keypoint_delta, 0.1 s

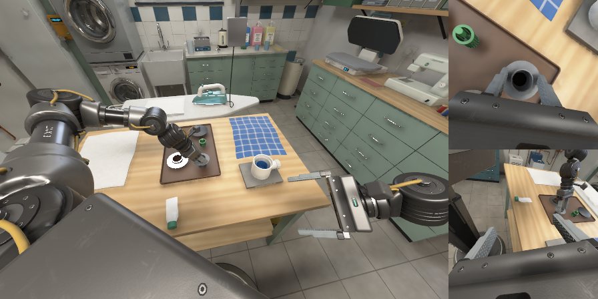R 181 358 158, -88 46 15, -6 -42 91, 110. L -109 548 481, 43 86 26, 53 -1 -85, 57. Base. Camera 620, 0 72 69, 100 0 0

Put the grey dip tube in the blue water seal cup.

R500500500 L500500500494500509504499492 B500500500
